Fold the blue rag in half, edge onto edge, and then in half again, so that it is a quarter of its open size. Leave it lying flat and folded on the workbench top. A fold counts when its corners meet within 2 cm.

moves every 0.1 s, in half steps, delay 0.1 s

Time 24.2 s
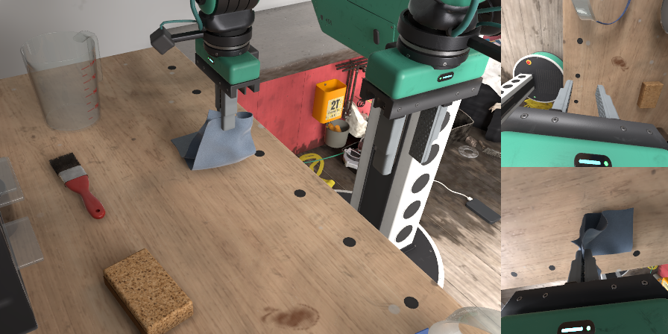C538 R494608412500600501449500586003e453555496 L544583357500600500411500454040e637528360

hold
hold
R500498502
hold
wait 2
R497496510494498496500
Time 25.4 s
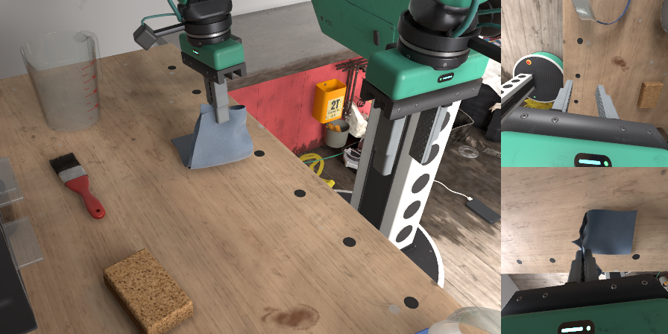C538 R492607415513599491445514582003e446561508 L544583357500600500411500454040e636528360

R473524546470488466500
R477530542472490470500
R484528533479494478500
R488520523487496487500
R495510512492498493500
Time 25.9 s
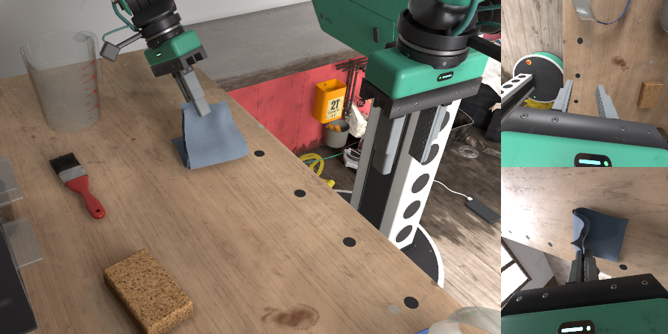C538 R484613426545584470447552567003e439581533 L544583357500600500411500454040e637528359

hold
hold
hold
hold
R498506506
R495516510
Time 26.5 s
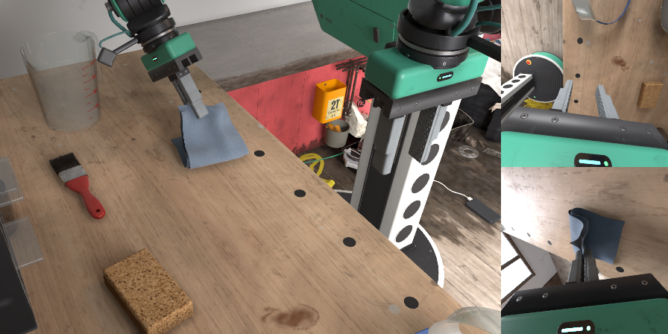C538 R483614427548582468448556565003e439584536 L544583357500600500411500454040e637528359

R493528514
R493534516
R493534514
R495532512e501514508
R495524508e500506506
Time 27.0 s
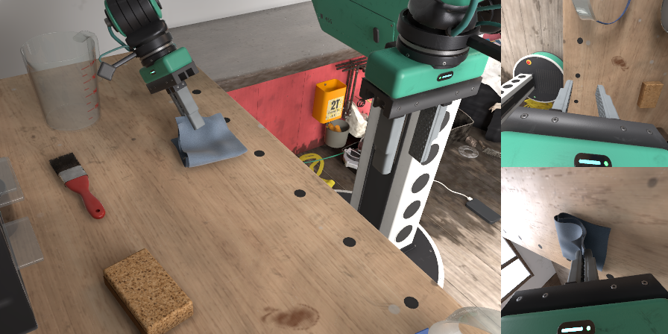C538 R481623430548582468448556565003e440588540 L544583357500600500411500454040e637528359

R498514506500500500517
R500498504
R500490504500500500527
R500484502
R500486504
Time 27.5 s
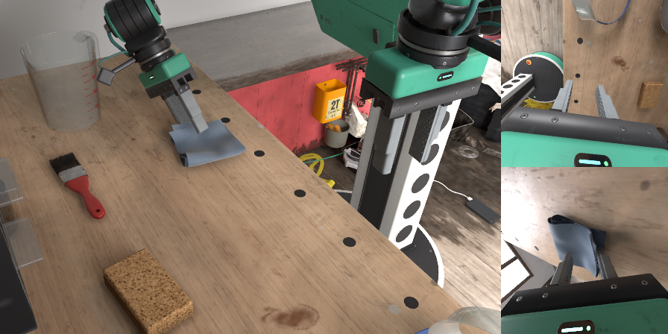C538 R480624431548582468448556565040e439588541 L544583357500600500411500454040e637528360

R497488512505504508500
R490490521511508517500
R488484527518514527500
R490476529524518534500
R499464520527520538500
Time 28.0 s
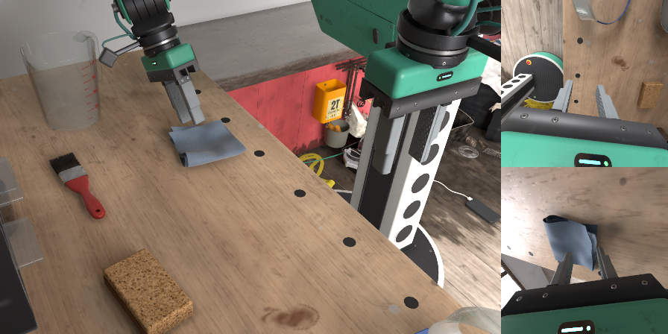C538 R478621435533590473446541573040e438582541 L544583357500600500411500454040e637528359

R510460505527518536496
R525468486526512530500
R538480473522508524496e523444401
R545490465519504515500
R547494463515500511500
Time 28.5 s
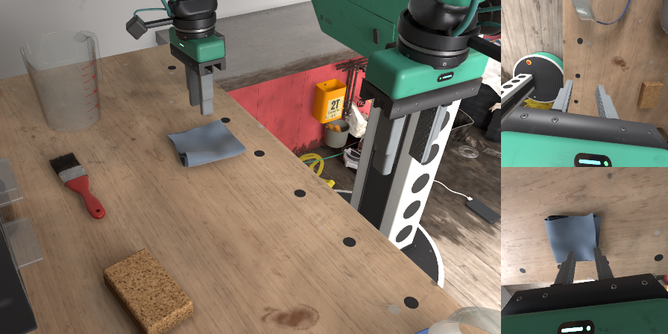C538 R484614432504600492449509586032e440564523 L544583357500600500411500454040e637528359

R536498471512500507500
R523500482506500504500
R510500495
R504498502500500500500
hold
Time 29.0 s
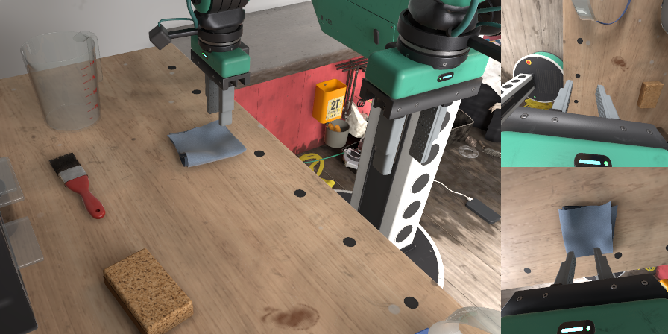C538 R491614426500600500449500586032e446560509 L544583357500600500411500454040e637528360

hold
R491502491504500502496
R477506480506500504491
R464510469510500505500
R457514463512500507497
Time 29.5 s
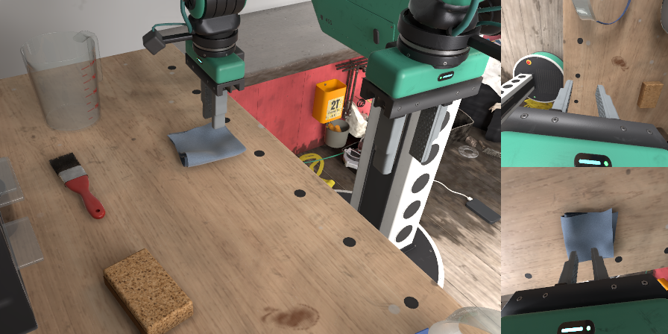C538 R488615423498600503449496586023e447560506 L544583357500600500411500454040e637528360

R458524467510500507500
R468532476506498504500
R483528489504498502500
R494518500
R497514508
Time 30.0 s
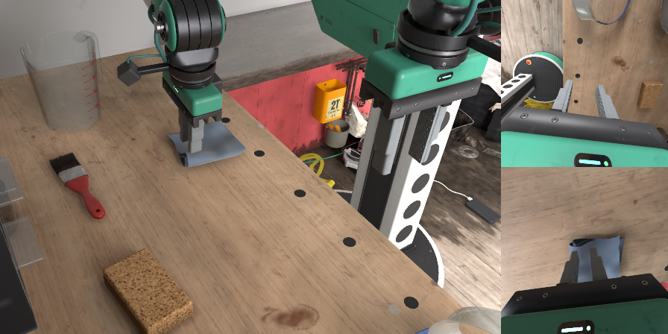C538 R480621416495599511449488585020e451562499 L544583357500600500411500454040e637528360

R495514512e495502508
R497514510
R500514504
R504514498
R507510492
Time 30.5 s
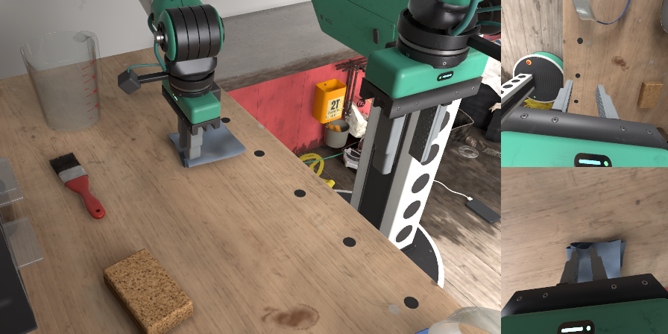C538 R479625418494599510449488585020e450564500 L544583357500600500411500454040e637528360

R507508490
R507504490
hold
R504498500
R502498502
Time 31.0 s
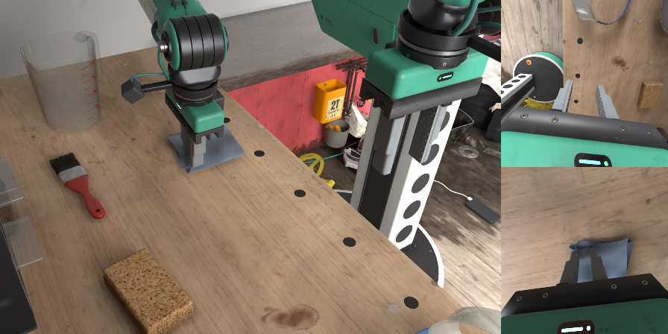C538 R480627415494599510449488585020e452565498 L544583357500600500411500454040e637528359

hold
R500498502
R500488504498502500500
R501478510496502500500
R508468525494500498500
R517466537492500495500
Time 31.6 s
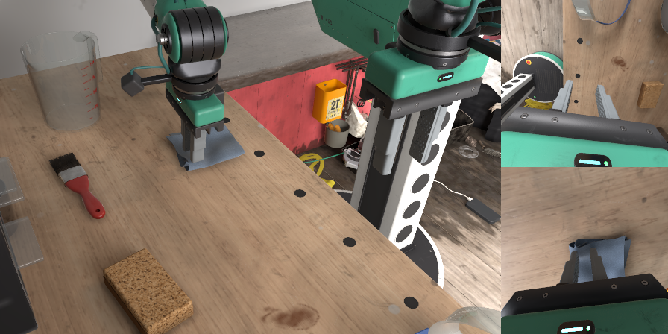C538 R481624416495599509449490586020e451564499 L544583357500600500411500454040e637528360

R524472550490500495500
R532484560490500495500
R537496567492500495500e476504548
R537504567496500496500e479504547
R528504550498500496500
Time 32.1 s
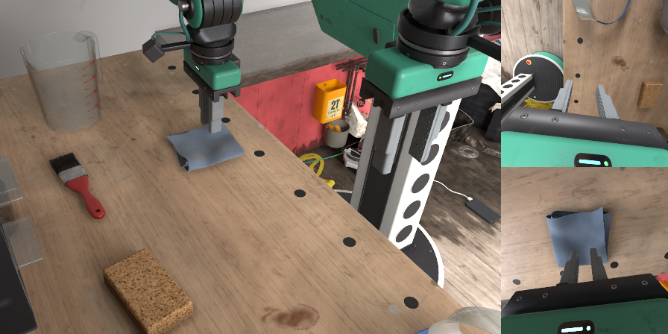C538 R488620430498600501449499586020e445563511 L544583357500600500411500454040e637528360

R518504531498500498500
R509502517
hold
hold
hold
R500508502
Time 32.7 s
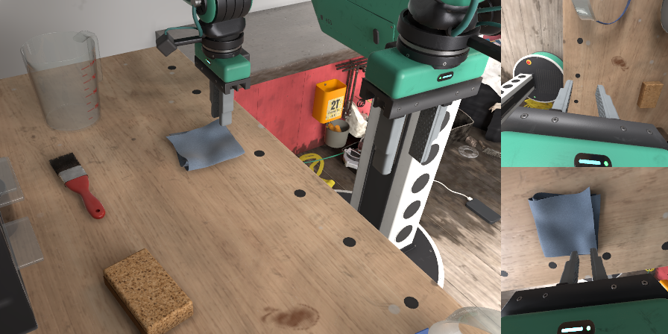C538 R491621436500600500449500586020e442564516 L544583357500600500411500454040e637528359

R498520500
R498524500
R502518502500502500500
R504512504500506500500
R506506506500508500500
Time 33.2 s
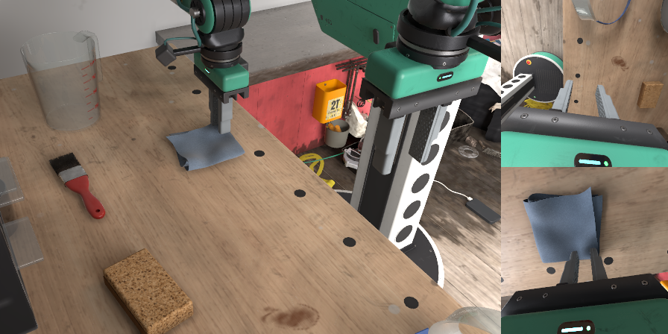C538 R491625436500600500450500586020e443567516 L544583357500600500411500454040e637528360

R508504507500510500500
R508504507500510500500
R508504507500510500500
R508502507500512500500
R506502506500510500500
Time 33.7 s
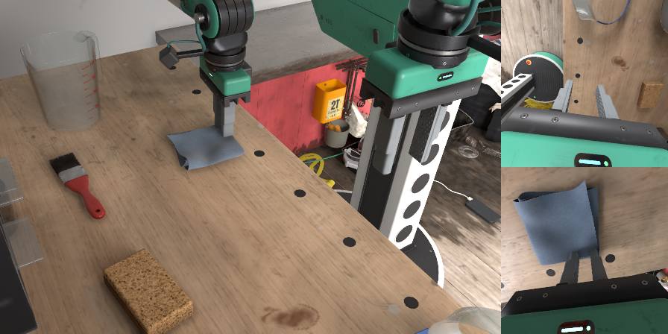C538 R492627436500600500456500590020e443568516 L544583357500600500411500454040e637528360

R506502506500508500500
R504502504
hold
hold
hold
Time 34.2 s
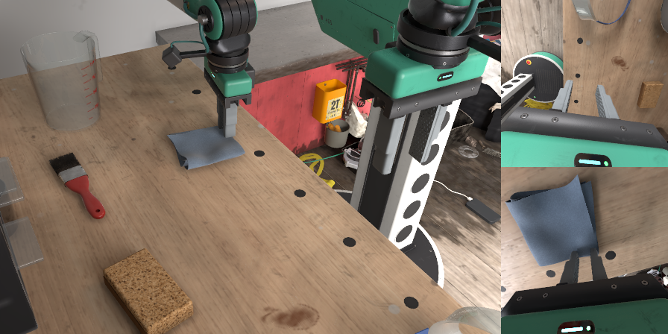C538 R494628437500600500463500593020e443569516 L544583357500600500411500454040e637528360

R502500504498504500500
R504500504498506500500
R504502504500506500500
R504502504
R502502504
R502500502
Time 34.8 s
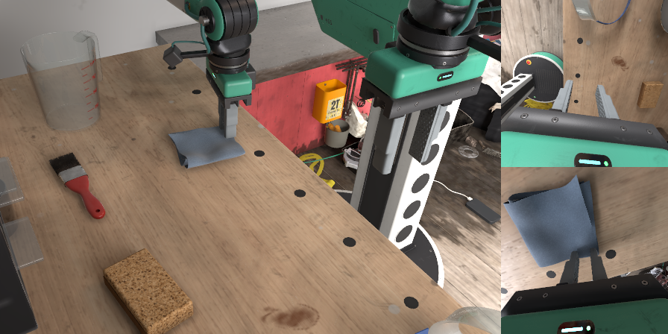C538 R494629438500600500466500594020e443569516 L544583357500600500411500454040e637528360

R500494502
R498484502500498500500
R490474499500494500500
R482468495500492500500
R471472492500488500500
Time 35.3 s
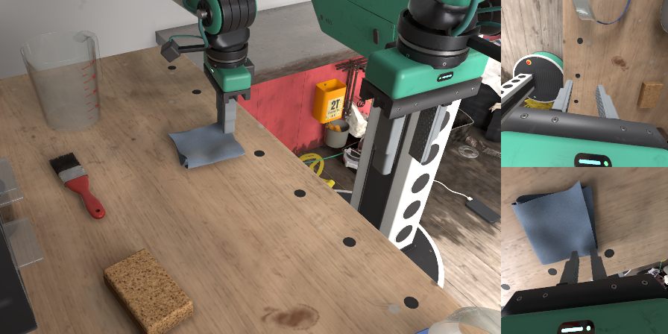C538 R493625437500600500463500593020e443568516 L544583357500600500411500454040e637528360

R461480489498486500500
R453484487498484500500e495488512
R453486487500484500500e498488506
R465488489500486500500e500494500
R478492494500490500500e500500500
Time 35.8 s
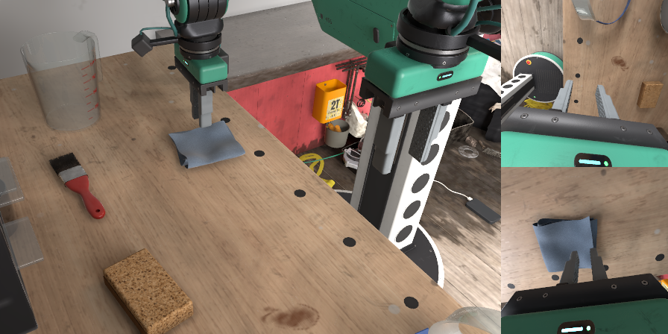C538 R483621434500600500453500588020e442564518 L544582357500600500411500454040e637528359

R488496499e500500500
Re500496498
hold
hold
R492500493
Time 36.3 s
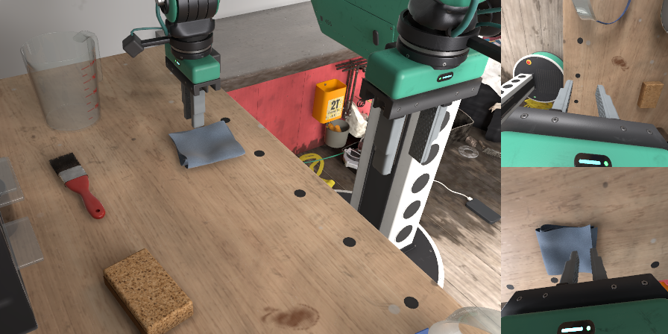C538 R480620433500600500449500586020e442563518 L544583357500600500411500454040e637529360

R483506485
R474514476
R470518472
R477518480
R489514491
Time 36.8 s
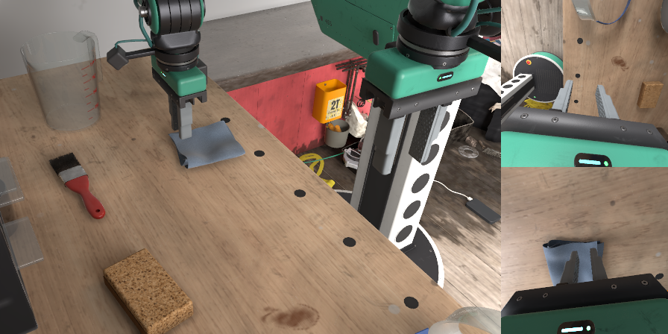C538 R474623427500600500449500586020e443565516 L544583357500600500411500454040e637529360

R496514500498502502500
R500514504
R502512506500504500500
R503508508500506500500
R503504510500508500500
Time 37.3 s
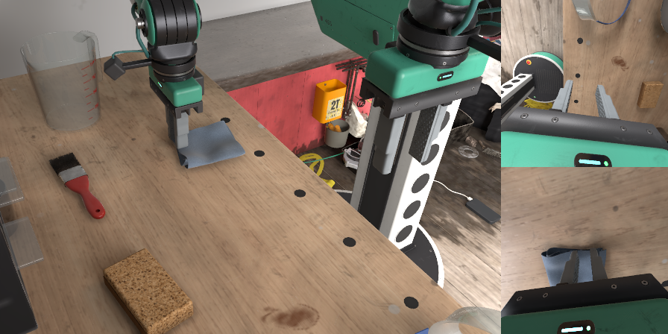C538 R473627426500600500451500587020e443567515 L544583357500600500411500454040e637529360

R501502510500508500500
R501502508500506500500
R501502508500504500500
R502504506500504500500
R502506504
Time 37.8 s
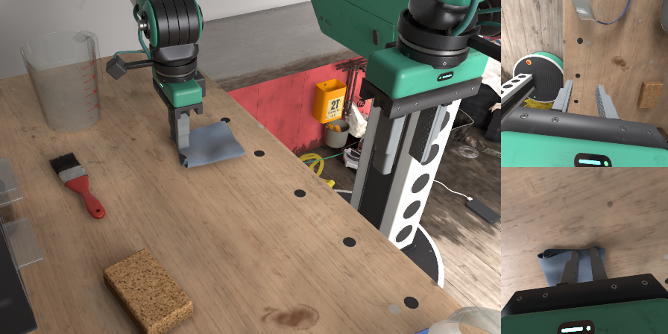C538 R473628428500600500456500590020e442568516 L544583357500600500411500454040e637529360

R502506504
hold
hold
R502494504
R502482506
R507466509
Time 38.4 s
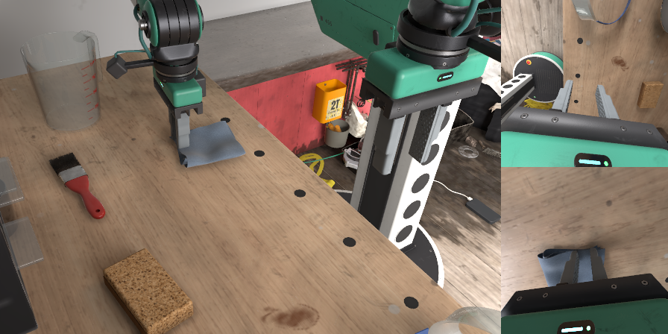C538 R474628428500600500456500590020e442568517 L544583357500600500411500454040e637529360

R513456513
R515462513
R511474511
R506488506
hold
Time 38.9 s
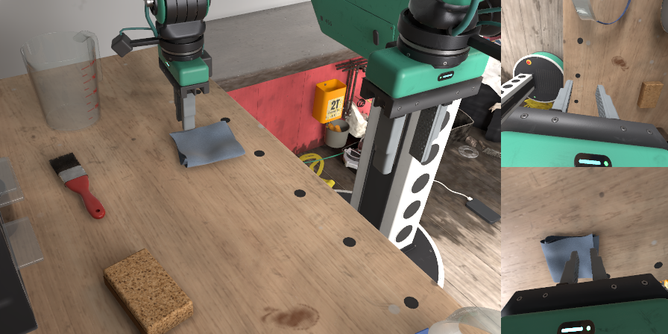C538 R476620431500600500456500590020e442565518 L544583357500600500411500454040e637529360

R502498502
hold
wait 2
R485502507502500500500e498494506
R469508512504500502500
R455518519506500502500
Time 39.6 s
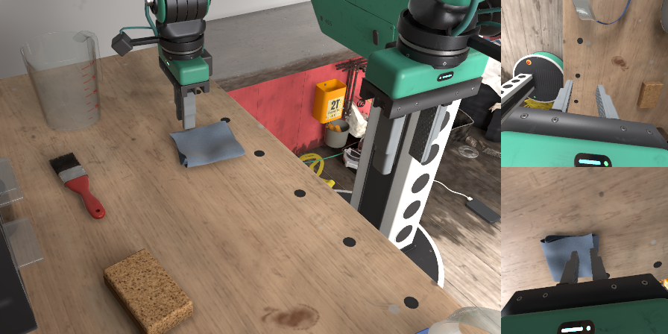C538 R476620431500600500456500590020e442564518 L544583357500600500411500454040e637529360

R450526521506500502500
R463526515504500502500
R481522507
R496520502
R502518502
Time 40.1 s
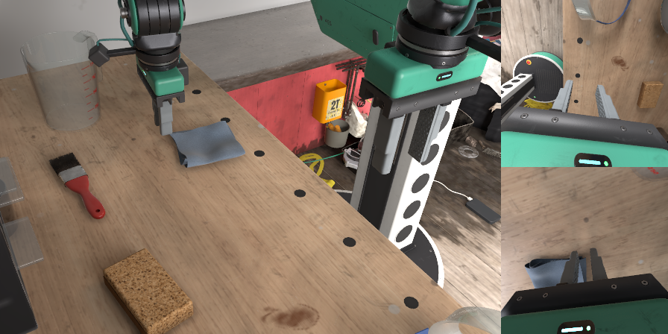C538 R465626434498600505456495590020e440566521 L544583357500600500411500454040e637529360

R502514502
R500510504
hold
R500504506
R497504510
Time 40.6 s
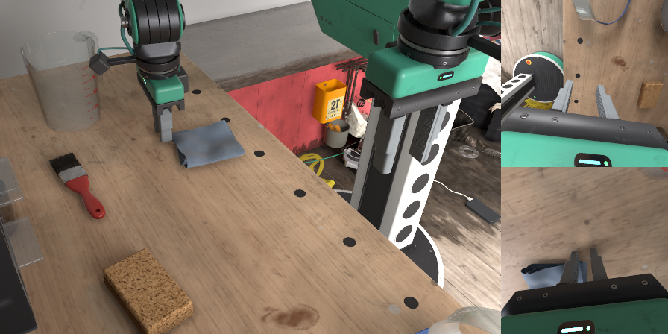C538 R465629434498600504456495590020e441568521 L544583357500600500411500454040e637529360

R495502514
R493502516
R493502514
hold
hold
